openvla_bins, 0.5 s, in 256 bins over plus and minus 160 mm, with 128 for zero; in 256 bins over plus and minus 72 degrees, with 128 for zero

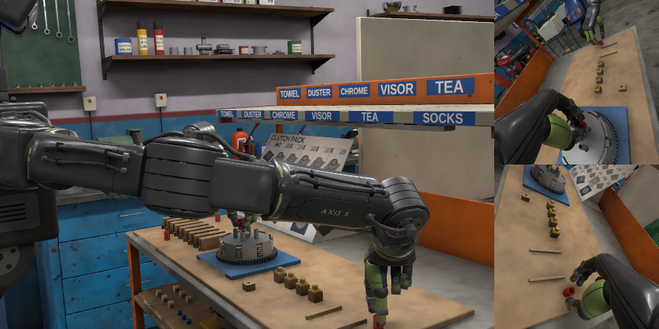R 212 235 815, 5 99 14, 14 -15 98, 27, tips 15 26 124, 24 68 125, 6 68 125, -10 40 66, -22 39 60. L -13 128 1149, 6 99 9, -90 2 44, 10, tips 15 -34 124, 24 -60 126, 7 -58 126, -10 -42 59, -22 -41 54. Base. Camera 398, -5 -99 -14

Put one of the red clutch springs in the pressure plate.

129 136 129 128 128 128 70 128 128 128 128 128 128 128 128 128 128 128 128 128 128 128 129 146 130 127 128 128 0 129 128 128 127 129 127 128 128 128 128 128 128 128 128 128 128 128 128
